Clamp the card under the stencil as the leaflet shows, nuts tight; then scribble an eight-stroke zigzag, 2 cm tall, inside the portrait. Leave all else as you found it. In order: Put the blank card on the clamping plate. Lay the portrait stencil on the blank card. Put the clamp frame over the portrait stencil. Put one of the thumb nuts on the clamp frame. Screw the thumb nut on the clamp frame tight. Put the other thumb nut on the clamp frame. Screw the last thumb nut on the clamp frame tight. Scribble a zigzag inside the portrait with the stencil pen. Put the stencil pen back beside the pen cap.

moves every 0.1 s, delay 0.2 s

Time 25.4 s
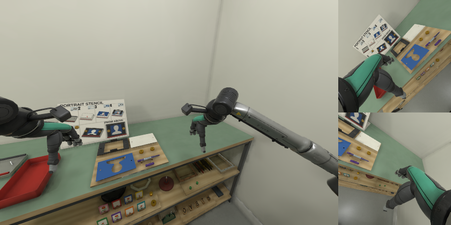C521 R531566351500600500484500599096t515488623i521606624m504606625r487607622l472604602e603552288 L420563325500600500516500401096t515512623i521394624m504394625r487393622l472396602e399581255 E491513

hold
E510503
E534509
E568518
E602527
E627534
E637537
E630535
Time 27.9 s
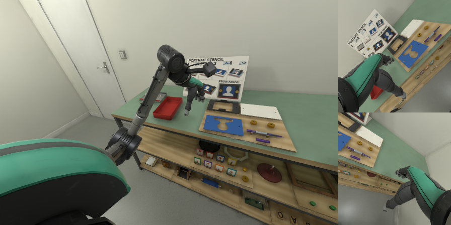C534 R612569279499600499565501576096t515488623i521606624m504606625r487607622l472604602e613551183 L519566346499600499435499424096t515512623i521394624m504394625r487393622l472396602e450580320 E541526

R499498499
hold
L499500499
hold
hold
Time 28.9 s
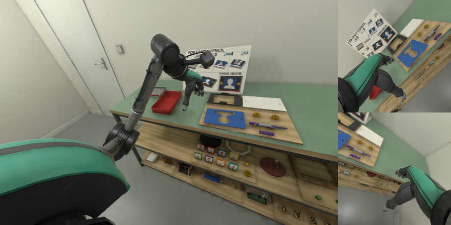C536 R610564277500600500564500576096t515488623i521606624m504606625r487607622l472604602e613550182 L517562344500600500435500424096t515521619i521386621m504387622r487389619l472395602e448578320 E541526

Lt499511491i500489490r500488490l498484486
Lt499504495i500495494m500493494r500493494
Lt499501497r500494495
Ll499496495
R500494500
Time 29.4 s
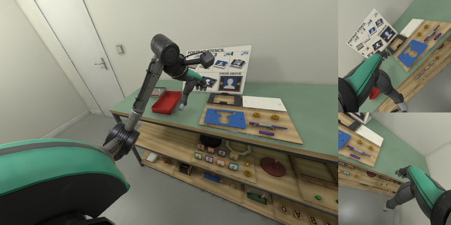C536 R610564277500600500564500576096t515488623i521606624m504606625r487607622l472604602e613550182 L517562344500600500435500424096t516536607i521371607m504370609r487372607l470378587e448578320 E541526

R500480500
R500469500
R500464500
R500468499
R500473499
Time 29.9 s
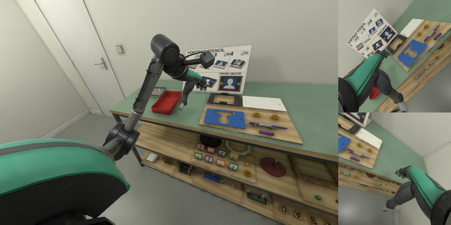C536 R610553277500600500565500576096t515488623i521606624m504606625r487607622l472604602e613547186 L517562344500600500435500424096t516536606i521370607m504370608r487369604l470376585e448578320 E541526

R500481499
R500490500
hold
hold
hold
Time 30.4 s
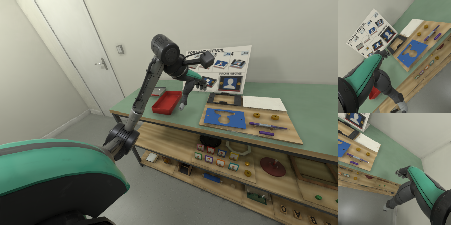C536 R610546277500600500564500576096t515488623i521606624m504606625r487607622l472604602e613544189 L517562344500600500435500424096t516536606i521370607m504370608r487369604l470376585e448578320 E541526

B501502498
B505509491
B512521480
B519532469
R498500505 B525542460
B529549452
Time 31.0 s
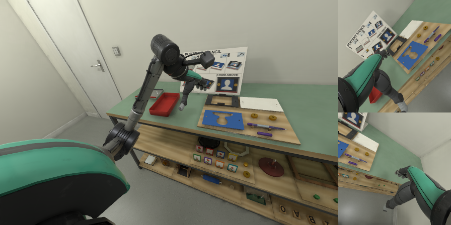C535 R610537279500600500566500575096t515488623i521606624m504606625r487607622l472604602e612534192 L519552348500600501434500425096t516536606i521370607m504370608r487369604l470376585e449569326 E541526

B533555446
B535557443
B535558443
B533555446
B530550451
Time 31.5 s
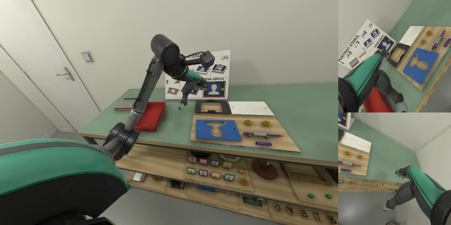C535 R608538277500600500568500573096t515488623i521606624m504606625r487607622l472604602e607536188 L518554348500600500432500427096t516536606i521370607m504370608r487369604l470376585e448571327 E541526

B526542459
B519533468
B512522479
L500498497 B506510490
hold
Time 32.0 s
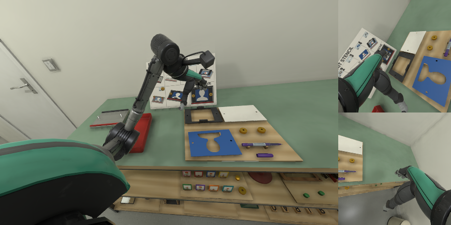C536 R610543279500600499566500575096t515488623i521606624m504606625r487607622l472604602e612540190 L519559348500600500434500425096t516536606i521370607m504370608r487369604l470376585e449575324 E541526

hold
hold
hold
hold
hold
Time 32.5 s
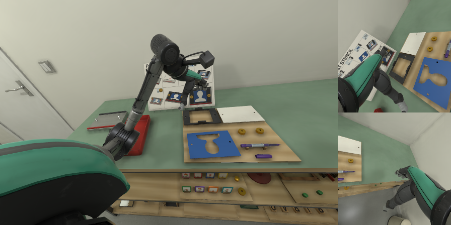C536 R607543276500600500564500577096t515488623i521606624m504606625r487607622l472604602e611540188 L514558343500600500436500423096t516536606i521370607m504370608r487369604l470376585e445575318 E541526

hold
L514505504500496500500t500498503i500503503m500503503r500503503l501503504e501492504
L529510510500491500500t500496505i500505504m500505504r500505505l502505506e504484509
L542515516500488500500i500505504m500505504e511478513
L548516519500486500500t500497503i500505504m500505504r500505504l501504504e524481511
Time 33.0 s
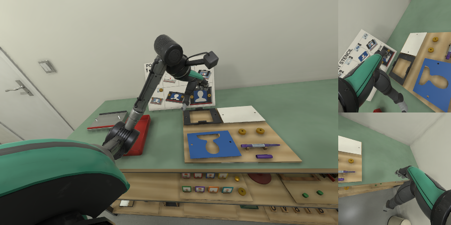C536 R607543276500600500564500577096t515488623i521606624m504606625r487607622l472604602e611540187 L520560344499600500440500420096t515534608i521373609m504372610r487372607l471379588e446572320 E541526

L551517521501485500500t500497503i500504504m500505504r500506504e537488506
L552517520501484500500t500497503i500504504m500504504e545493500
L552519519501484500500t500497502
L553519519501484499500t499497502
L553518520501485499500t499498500i500503501m500502500
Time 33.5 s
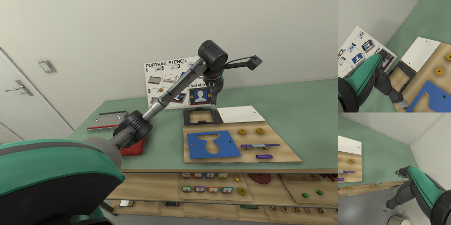C536 R607543276500600500564500577096t515488623i521606624m504606625r487607622l472604602e611540187 L544569355498600499463499407096t516529614i521379615m504379616r487379612l472383592e464566322 E541526

L553517520501485500500t500499500i500501500m500501500
L552517519502484500500t500499500
L549518518502484499500m500499500
L539521514502488499500i500499500
L528525510501492500500
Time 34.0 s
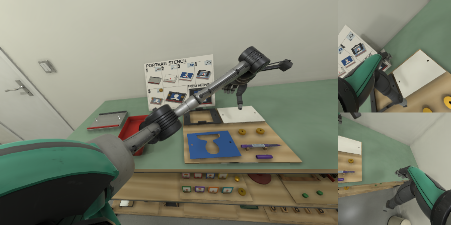C536 R608543276500600500564500577096t515488623i521606624m504606625r487607622l472604602e611540187 L572580366498600499491499400096t515526614i521381615m504380616r487379612l472383592e491558315 E541526

L516527505
L508525502501498499500
L502518501
L500510500501500499500
L500504500
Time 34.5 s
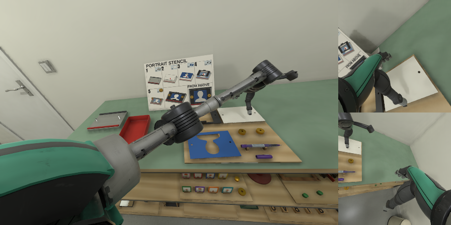C536 R607543276500600500564500577096t515488623i521606624m504606625r487607622l472604602e611540187 L578591368498600499496499400096t515526614i521380615m504379616r487379612l472383592e500556309 E541526

L500502499
hold
hold
L500500500
hold
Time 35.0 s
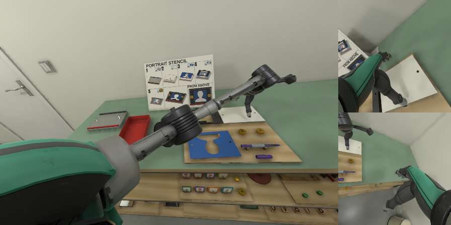C536 R608543276500600500564500577096t515488623i521606624m504606625r487607622l472604602e611540187 L578592368498600500496500400096t515526614i521380615m504379616r487379612l472383592e500557309 E541526

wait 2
L496497494500501500500
L492495489500502500500
L491498489500502500500
L493501493500502500500
L496503496
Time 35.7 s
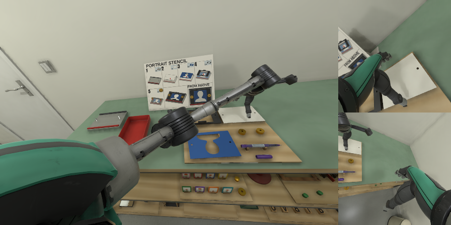C536 R607543276500600500564500577096t515488623i521606624m504606625r487607622l472604602e611540187 L576591364498600500494500400096t515526614i521380615m504379616r487379612l472383592e496561310 E541526

L498502498
hold
L500500500
hold
hold
hold
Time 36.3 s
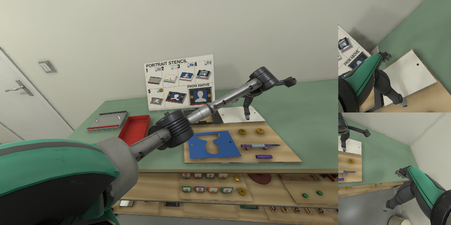C536 R608543276500600500564500577096t515488623i521606624m504606625r487607622l472604602e611540187 L575592364498600500493500400096t515526614i521380615m504379616r487379612l472383592e494562311 E541526

L499507500e498501502
L499514501e497503501
L499518501e497506500
L499515501
L499510500
hold
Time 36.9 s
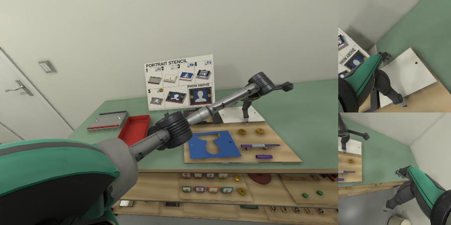C536 R608543276500600500564500577096t515488623i521606624m504606625r487607622l472604602e611540187 L575598364498600500493500400096t515526614i521380615m504379616r487379612l472383592e493564311 E541526

L500501499
hold
hold
hold
hold
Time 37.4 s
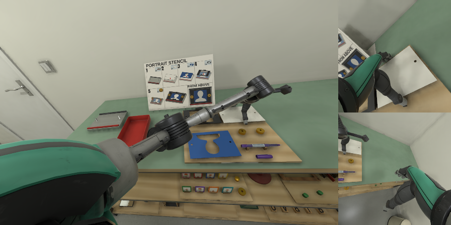C536 R607543276500600500564500577096t515488623i521606624m504606625r487607622l472604602e611540187 L575599364498600500493500400096t515526614i521380616m504379617r487379612l472383592e493564311 E541526

Lt500496503i500506504m500505504r500504503l500504504
hold
Lt500496503m500505503r500504503l500504504
Lt500497501r500503502
L500500500t500499500i500503501r500506504l500505504
Lt500496501i500505502m500502500r500506504l500505504
Lt500495502
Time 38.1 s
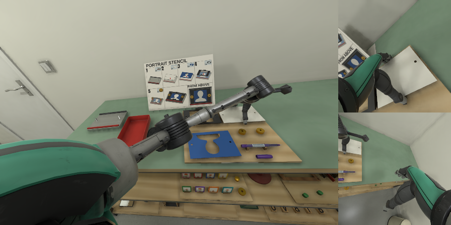C536 R607543276500600500564500577096t515488623i521606624m504606625r487607622l472604602e611540187 L575599364498600500493500400096t515523617i521385619m504384620r487385617l472388597e493564311 E541526

Lt500494503i500506503m500503502r500501500l500503502
Lr500502501
Lt499494502
Lt499496501i500505502m500502500r500501500
Lt499497501r500502500l498497498
Li500503501l497499499
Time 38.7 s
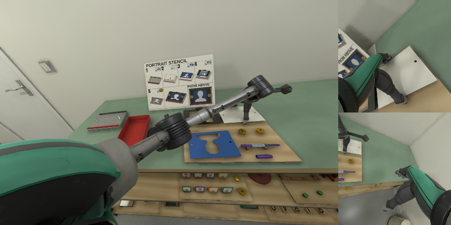C536 R607543276500600500564500577096t515488623i521606624m504606625r487607622l472604602e611540187 L575599364498600501493501400096t516521618i521385619m504385621r487385618l472394601e493564311 E541526

Lt499498501m500502501l497499499
Ll498498498
Ll499497498
Ll499497498
Ll499497498
hold
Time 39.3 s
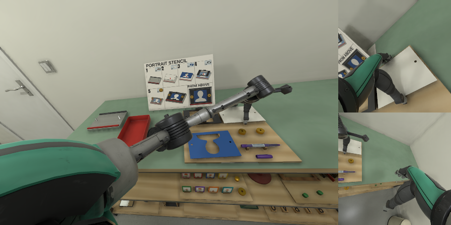C536 R607543276500600500564500577096t515488623i521606624m504606625r487607622l472604602e611540187 L575599364498600501493501400096t515522618i521385619m504385621r487386617l467388597e493564311 E541526

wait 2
L500485500
L498468500
L491454501t497497501l499497498
L479455502t494497501
L462471504t493496500
L449489507499499500500t496496501l500499499
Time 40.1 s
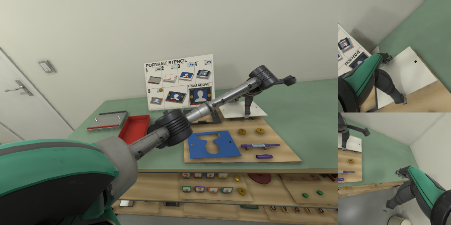C536 R607543276500600500564500577096t515488623i521606624m504606625r487607622l472604602e611540187 L572587364498600501493500400096t514522618i521385619m504385621r487386617l467386595e491560314 E541526

L441500508t500496502i500502501l500499499e449518517
L441501508t503497501e447514514
L440501508500499501500
L440500508
L440500508t499497500
